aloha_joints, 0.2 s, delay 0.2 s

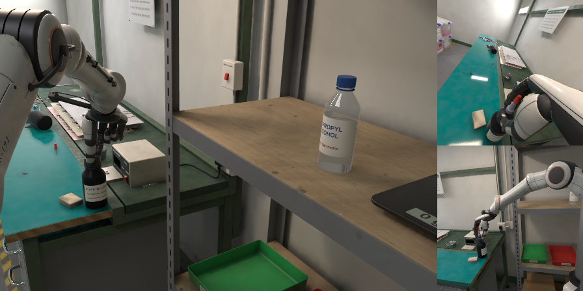R joints -104 52 63 23 30 -32, -224 799 168, -22 2 -97, -32 94 9, 32, tips 22 41 175, 34 93 177, 9 96 177, -14 57 89, -30 57 80. Torso joints 530. Camera 368 -183 625, -20 91 -36, 97 23 3
[-1.810, 0.910, 1.101, 0.405, 0.517, -0.560, 0.23, 0.022, 0.041, 0.175, 0.034, 0.093, 0.177, 0.009, 0.096, 0.177, -0.014, 0.057, 0.089, -0.030, 0.057, 0.080, 0.530]

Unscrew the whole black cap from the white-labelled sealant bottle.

[-1.811, 0.931, 1.116, 0.444, 0.487, -0.588, 0.13, 0.024, 0.065, 0.169, 0.032, 0.081, 0.174, 0.009, 0.082, 0.173, -0.014, 0.059, 0.082, -0.030, 0.057, 0.075, 0.530]
